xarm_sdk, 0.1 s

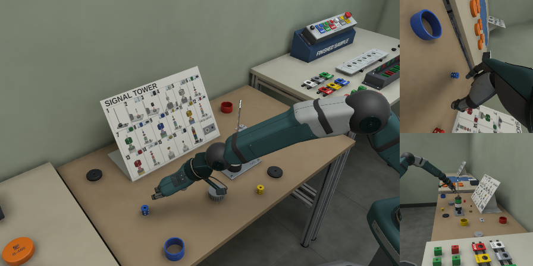R 718 -272 88, 16 -55 -82, 96 28 0, 47, tips 16 4 125, 15 89 126, 7 43 74. Base. Camera 769 405 827, -17 -78 -61, -98 22 1
arm.set_servo_cartesian([718.1, -271.8, 88.4, -179.7, 35.0, 106.3])
arm.set_gripper_position(416)
arm.move_thumb(15.6, 4.3, 124.7)
arm.move_index(15.3, 89.2, 125.6)
arm.move_middle(6.6, 43.3, 74.5)
base.move(0.0, 0.0, 0.0)

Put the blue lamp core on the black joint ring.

arm.set_servo_cartesian([757.9, -256.8, 77.9, -179.8, 34.9, 108.5])
arm.set_gripper_position(418)
arm.move_thumb(15.0, 3.5, 124.7)
arm.move_index(15.4, 89.9, 125.5)
arm.move_middle(6.6, 43.3, 74.1)
